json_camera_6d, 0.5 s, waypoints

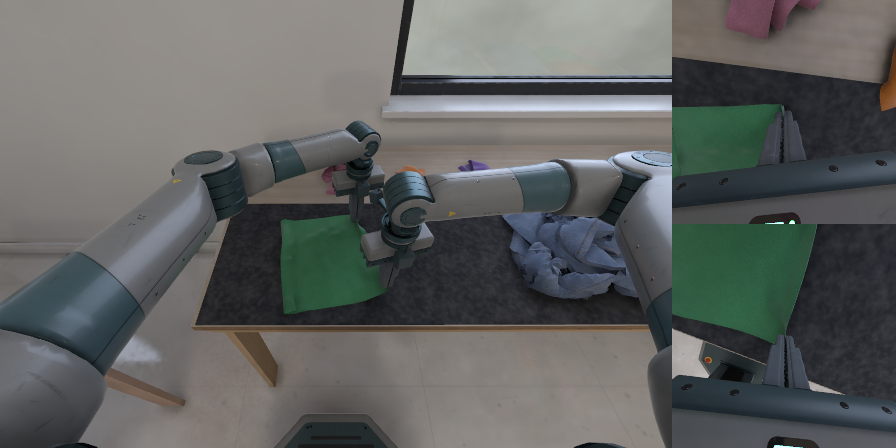R 115 130 640, 0 65 76, 96 -21 18, 2. L 57 -21 832, 0 66 76, 96 -20 18, 2. Base. Head 0 49. Camera 630, 0 -66 -75
{"right": {"position": [0.115, 0.130, 0.640], "rotation": [-0.272, -0.727, 0.630, 0.962, -0.207, 0.177], "gripper": 0.002}, "left": {"position": [0.057, -0.021, 0.832], "rotation": [-0.268, -0.728, 0.631, 0.963, -0.201, 0.177], "gripper": 0.002}, "base": [0.000, 0.000, 0.000], "head": [0.000, 0.851]}

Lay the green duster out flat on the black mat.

{"right": {"position": [0.115, 0.130, 0.640], "rotation": [-0.272, -0.727, 0.630, 0.962, -0.207, 0.177], "gripper": 0.000}, "left": {"position": [0.054, -0.036, 0.813], "rotation": [-0.269, -0.725, 0.634, 0.963, -0.202, 0.177], "gripper": 0.001}, "base": [0.000, 0.000, 0.000], "head": [-0.001, 0.851]}
